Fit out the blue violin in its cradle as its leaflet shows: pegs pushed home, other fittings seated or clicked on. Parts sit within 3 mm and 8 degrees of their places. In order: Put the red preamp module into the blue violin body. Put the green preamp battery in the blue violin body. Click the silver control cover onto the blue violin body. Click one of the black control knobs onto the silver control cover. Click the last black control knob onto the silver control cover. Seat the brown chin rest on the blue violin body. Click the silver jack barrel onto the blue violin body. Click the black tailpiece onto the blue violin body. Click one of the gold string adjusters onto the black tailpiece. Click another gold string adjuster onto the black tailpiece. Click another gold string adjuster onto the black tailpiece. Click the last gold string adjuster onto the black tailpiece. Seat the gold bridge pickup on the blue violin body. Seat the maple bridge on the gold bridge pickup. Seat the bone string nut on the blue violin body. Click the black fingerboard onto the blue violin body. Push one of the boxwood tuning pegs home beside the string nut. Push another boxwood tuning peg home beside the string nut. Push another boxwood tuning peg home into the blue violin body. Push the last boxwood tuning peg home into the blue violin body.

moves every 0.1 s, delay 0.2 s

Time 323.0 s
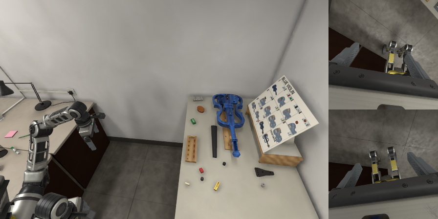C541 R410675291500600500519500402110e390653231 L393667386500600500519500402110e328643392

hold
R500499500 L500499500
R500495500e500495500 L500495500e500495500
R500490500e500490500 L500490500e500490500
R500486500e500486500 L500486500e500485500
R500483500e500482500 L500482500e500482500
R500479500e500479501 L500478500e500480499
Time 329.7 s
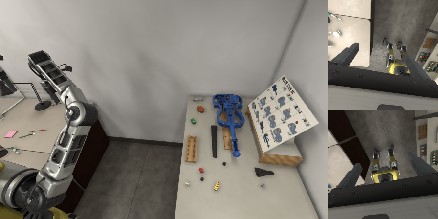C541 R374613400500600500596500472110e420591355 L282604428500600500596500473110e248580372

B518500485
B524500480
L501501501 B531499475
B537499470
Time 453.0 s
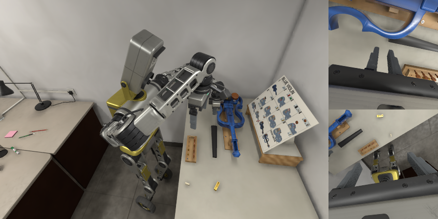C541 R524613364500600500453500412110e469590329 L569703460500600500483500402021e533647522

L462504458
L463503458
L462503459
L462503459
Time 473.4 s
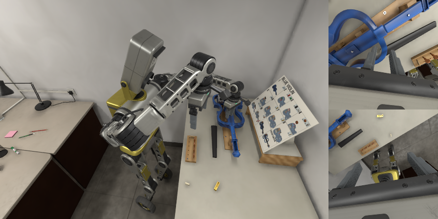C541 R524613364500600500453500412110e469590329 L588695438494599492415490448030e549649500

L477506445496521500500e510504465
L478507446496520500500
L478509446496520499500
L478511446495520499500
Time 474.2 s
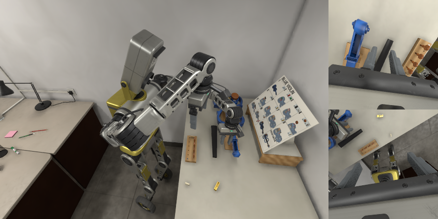C541 R524613364500600500453500412110e469590329 L569703389488598485401490509030e554655466

L478516447495519498500e489502455
L479516447495519498500
L480514449495519498500
L480514451495518497500
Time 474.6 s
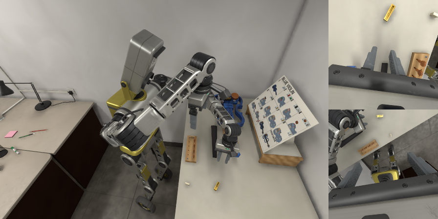C541 R524613364500600500453500412110e469590329 L560710365486597482408494539030e549657444

L484515460496514497500
L488515470497510498500
L494515484498506499500
L499514495
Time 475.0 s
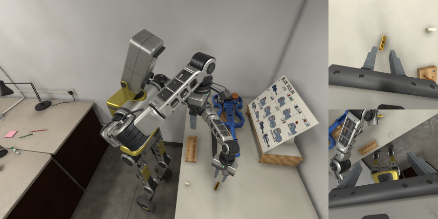C541 R524613363500600500453500412110e469590329 L552716347484597480419499559030e539658426

L502509500
L501503500
hold
hold
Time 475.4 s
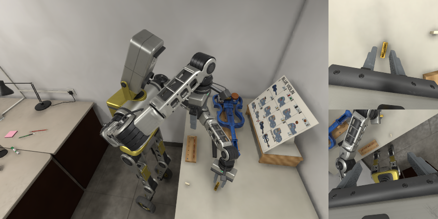C541 R524613364500600500453500412110e469590329 L552720345484597480420500561030e536659424

L500500500
hold
L499503501
L497509503499499500500
L497515504
L499517502
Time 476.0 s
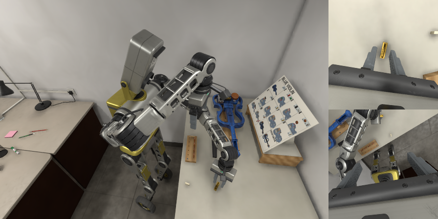C541 R524613364500600500453500412110e469590329 L552721346485597480420500560030e536660424

L501516501
L500514500
L500509500
L500504500
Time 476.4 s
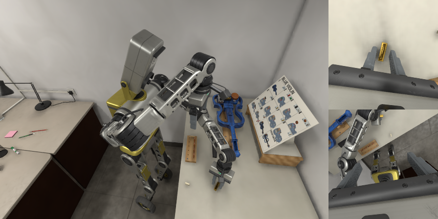C541 R524613363500600500453500412110e469590329 L551729347485597479420500560030e535664425

L500502500500500500470
hold
hold
hold
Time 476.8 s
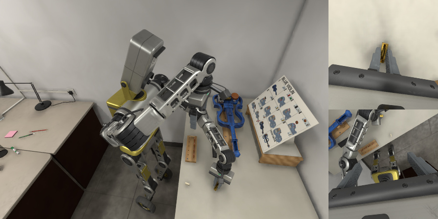C541 R524613364500600500453500412110e469590329 L551730347485597479420500560013e535664425

L500494500
L500484500
L502475505501498500500
L506472515502494500500e520489520
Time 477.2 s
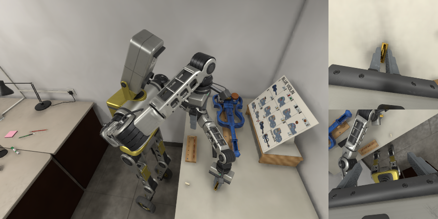C541 R524613364500600500453500412110e469590329 L551727347485597479420500560013e536663426

L512474529503488501500e526491533
L517479542504483501500e527495543
L520481548504480501500e524496548
L521481551504479500500e520495549
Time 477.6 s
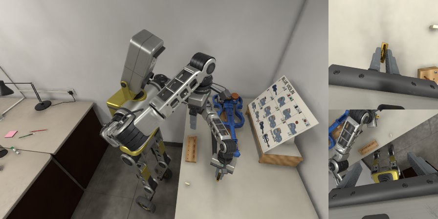C541 R524613364500600500453500412110e469590329 L556716359488597481411498545013e546660440

L521482552504479500500e516493548
L522482551503478500500
L522482551503478500500
L522483553503478500500
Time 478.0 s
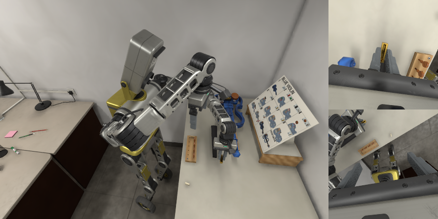C541 R524613364500600500453500412110e469590329 L565708381495598482401497514013e553657462

L522485553503478500500
L522487553502478499500
L522489553502478499500
L522490553501477499500e493489542
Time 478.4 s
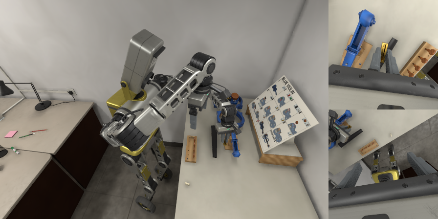C541 R524613364500600500453500412110e469590329 L573702402500599485401498484013e553655477

L522492553501477499500
L522494553501478499500
L522497554500478498500
L523498554499477498500
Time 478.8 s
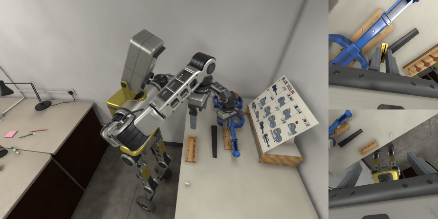C541 R524613364500600500453500412110e469590329 L583697429508599488415501448013e548650500

L523500554499477498500
L523502554499477497500
L522503554499478497500
L522503553498478497500
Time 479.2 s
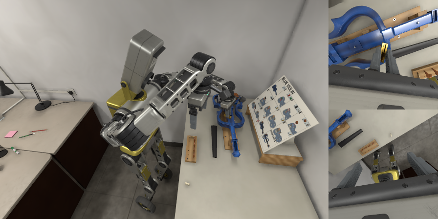C541 R524613364500600500453500412110e469590329 L591697450514599490435502424013e542648512

L522503552498478497500
L521503551498479497500
L518505544497482498500
L514510534498486498500
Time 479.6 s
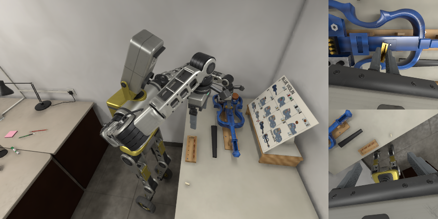C541 R524613364500600500453500412110e469590329 L602699477522597494468501405013e532644524

L509513522499491498500
L503515509
L500512502500499500500
hold
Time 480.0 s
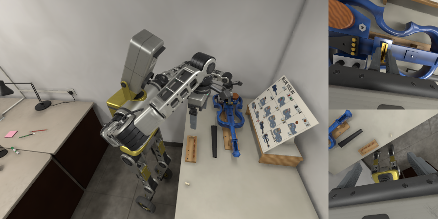C541 R524613364500600500453500412110e469590329 L606704487525597495482500402013e530644526

hold
hold
L500500499496500502500
L500500500489500506500
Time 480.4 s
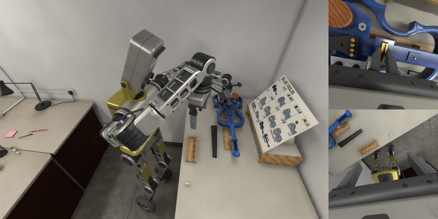C541 R524613364500600500453500412110e469590329 L606705487525597495483500401013e530644526

L499501501489500506500
L499503500494500503500
L500504500
L501502501
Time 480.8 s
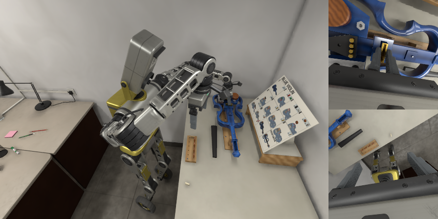C541 R524613364500600500453500412110e469590329 L605706487519597483483486402013e530645526

L502502501501500500500
L503502502502500499500
L502502501505500497500e502498499
L501503500510500495500
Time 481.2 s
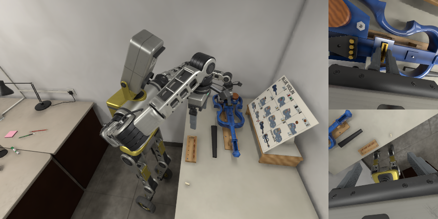C541 R524613364500600500453500412110e469590329 L606706487518597483483486402013e530645526

L501503499511500494500
L500503499
L500503499
L500504499
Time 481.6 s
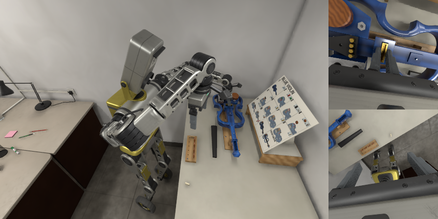C541 R524613364500600500453500412110e469590329 L606707487525597496483500401013e530644525

L499505499
L499505499500500500500
hold
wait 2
L500507499
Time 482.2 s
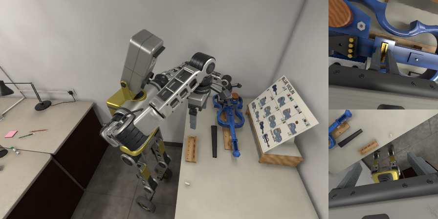C541 R524613364500600500453500412110e469590329 L606707487525597496483500401013e530644525

L500508499
L499509499
L499510499
hold
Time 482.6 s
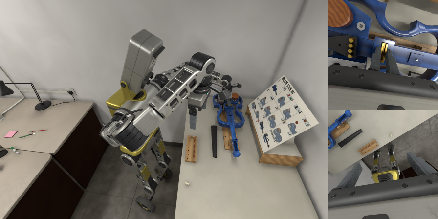C541 R523612363500600500453500412110e469590329 L606708487525597496483500401013e530645525

hold
L499507500
L499504500500500501514
L499504500500500501511
hold
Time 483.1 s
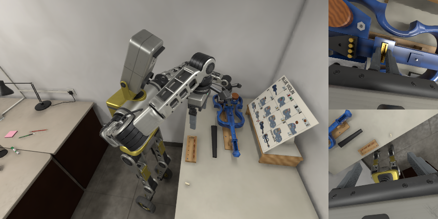C541 R524613363500600500453500412110e469590329 L606708487525597496483500401026e530645525

hold
L500499500
L500493500
L499486498
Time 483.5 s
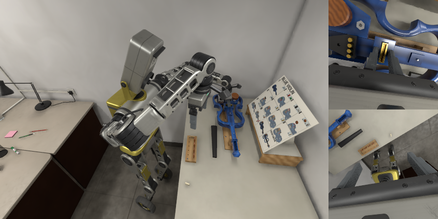C541 R524612364500600500453500412110e469590329 L606709487525597496483500401024e530645525

L492486494500500501500
L484490488501500502496
L472497480501500503500
L462503473500500503500
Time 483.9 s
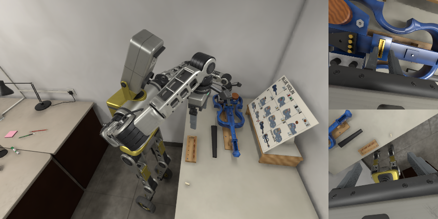C541 R524613364500600500453500412110e469590329 L602703484523597496483500401020e529643526

L457506470500500504500
L455506468501500505500
L454506467501500505500
L454507467501500505500
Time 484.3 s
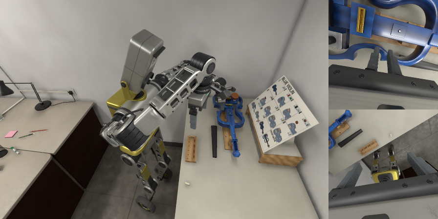C541 R524613364500600500453500412110e469590329 L587705473519598497483500401020e528643528

L455506468500500505500e508504493
L454506468500500505500
L454506467501501504500
L455507467501501504500
